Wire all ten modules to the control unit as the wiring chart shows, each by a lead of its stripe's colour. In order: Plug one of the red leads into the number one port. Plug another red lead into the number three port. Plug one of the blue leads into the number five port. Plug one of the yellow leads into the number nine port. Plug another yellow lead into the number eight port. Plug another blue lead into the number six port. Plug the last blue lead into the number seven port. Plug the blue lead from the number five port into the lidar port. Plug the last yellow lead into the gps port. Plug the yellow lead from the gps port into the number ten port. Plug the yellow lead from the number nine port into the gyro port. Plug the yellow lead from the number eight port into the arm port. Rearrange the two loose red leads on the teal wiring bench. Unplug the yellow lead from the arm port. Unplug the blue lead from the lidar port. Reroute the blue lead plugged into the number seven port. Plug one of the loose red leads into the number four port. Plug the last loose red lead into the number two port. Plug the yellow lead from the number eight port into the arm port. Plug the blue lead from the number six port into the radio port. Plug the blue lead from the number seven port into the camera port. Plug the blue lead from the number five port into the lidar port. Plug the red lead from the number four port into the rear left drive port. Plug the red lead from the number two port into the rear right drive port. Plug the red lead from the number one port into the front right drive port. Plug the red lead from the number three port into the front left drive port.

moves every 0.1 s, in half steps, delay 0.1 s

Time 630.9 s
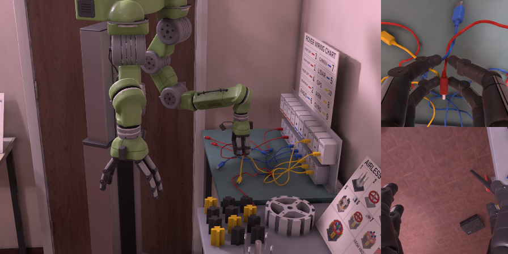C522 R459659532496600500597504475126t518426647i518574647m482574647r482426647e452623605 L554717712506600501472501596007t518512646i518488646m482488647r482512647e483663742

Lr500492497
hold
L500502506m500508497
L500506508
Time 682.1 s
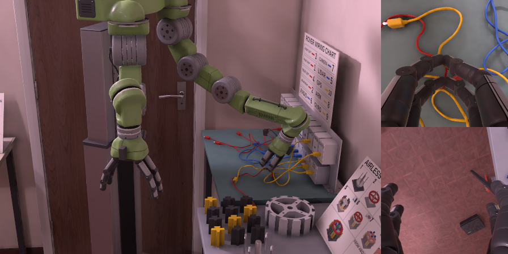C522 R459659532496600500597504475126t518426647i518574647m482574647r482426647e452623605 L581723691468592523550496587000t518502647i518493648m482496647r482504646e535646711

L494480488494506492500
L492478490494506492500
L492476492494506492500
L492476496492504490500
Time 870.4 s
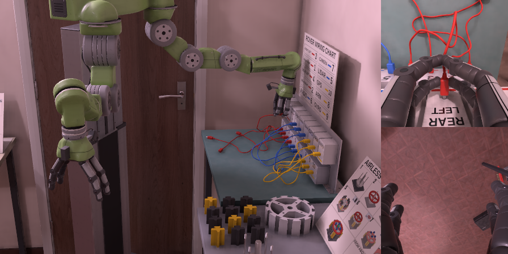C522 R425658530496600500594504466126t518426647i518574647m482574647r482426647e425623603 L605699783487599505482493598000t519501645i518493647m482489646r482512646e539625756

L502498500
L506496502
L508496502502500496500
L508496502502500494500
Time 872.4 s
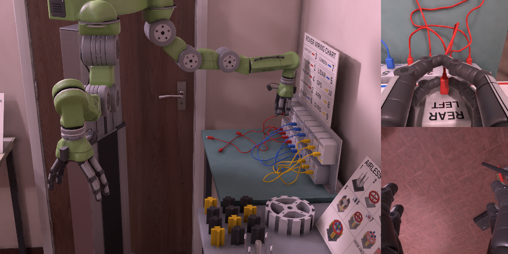C522 R425659530496600500594504466126t518426647i518574647m482574647r482426647e425623603 L607699783493600506482493598000t519500645i518494647m482489646r482512646e538626756

L506498502
L504498502
L500498500
L498498500
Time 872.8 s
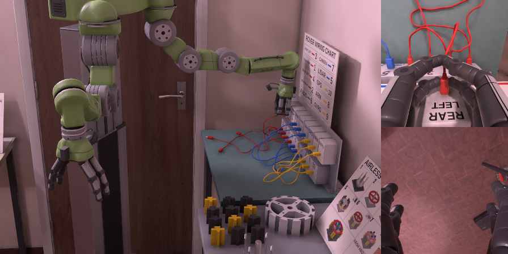C522 R425658530496600500594504466126t518426647i518574647m482574647r482426647e425623603 L607699783493600506482493598000t519500645i518494647m482489646r482512646e537627755

L496498500500500500500
Lt500474482
L496498500
hold
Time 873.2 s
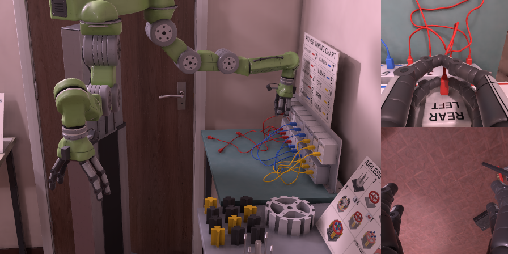C522 R425658530496600500594504466126t518426647i518574647m482574647r482426647e425623603 L607699783493600506482493598000t519500645i518494647m482489646r482512646e536628755

hold
L500498500t500478485i500538472m500537476r500463476
L502498500t500493494i500520487m500521489r500478489
L502498500t500511501i500497498m500501499r500499499
Lt500518502i500488500m500493501r500506501
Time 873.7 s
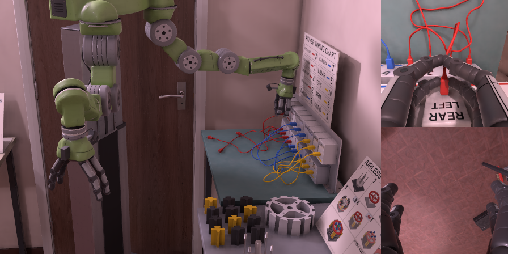C522 R425658530496600500594504466126t518426647i518574647m482574647r482426647e425623603 L607699783493600506482493598000t519504644i518494645m482488646r482513646e537627755

L498498500t500518502i500487501m500492501r500507501
L494498500t500511502m500493501r500506501
L494494500t500502500m500497500r500503500
L496490502
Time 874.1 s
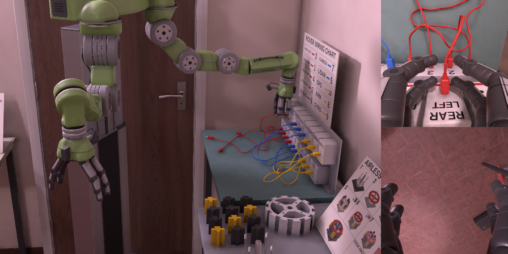C522 R425658530496600500594504466126t518426647i518574647m482574647r482426647e425623603 L606699783493600506482493598022t519520647i518482646m482481647r482519647e536627755

L498484502m500501500r500499500
L494478500498502498500
L476474498496508496500e472520497
L454474495496516494500
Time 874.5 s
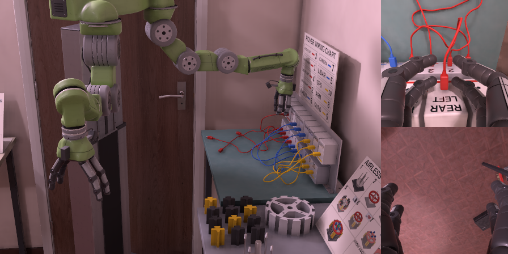C522 R425658530496600500594504466126t518426647i518574647m482574647r482426647e425623603 L605694783495600505484494599021t519519646i518481647m482481647r482519647e534629755

L444484493496526494500
L446494493496532496500
L450506493496536498500
L454512491496536500500
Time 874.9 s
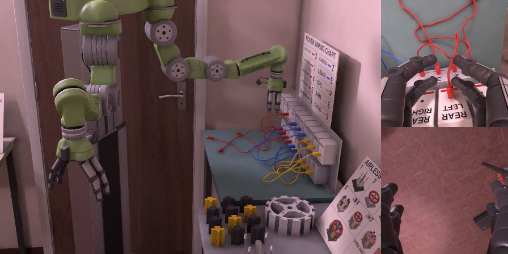C522 R425658530496600500594504466126t518426647i518574647m482574647r482426647e425623603 L597692781500600503502497600021t519519646i518481647m482481647r482518647e524635753

L456514489498536500500
L458514491498536500500
L456514493498538500500
L456512493498536500500
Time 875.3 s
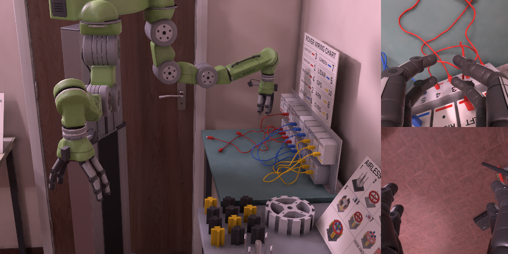C522 R425658530496600500594504466126t518426647i518574647m482574647r482426647e425623603 L589695778502600502529498596021t519519646i518481647m482481647r482518647e514642751

L456514493498536500500
L456514493498536502500
L456514491496536502500
L458512491496536500500
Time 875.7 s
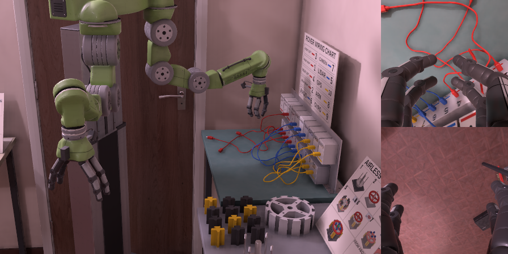C522 R425658530496600500594504466126t518426647i518574647m482574647r482426647e425623603 L579698774502600499556499583021t519519646i518481647m482481647r482518647e504648748

L458514491498536500500
L458514491498536500500
L456518489500536502500
L456520487500536502500
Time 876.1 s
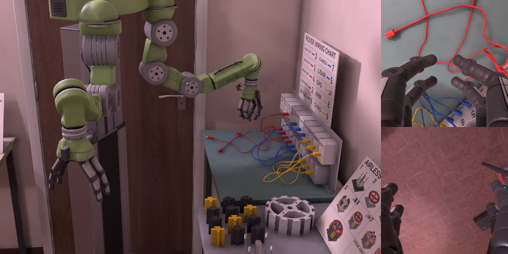C522 R425658530496600500594504466126t518426647i518574647m482574647r482426647e425623603 L571702771502600498576500565021t519519646i518481647m482481647r482518647e495653746

L456522485498536500500
L456522487498536500500
L456524487500536502500
L458524487500536502500
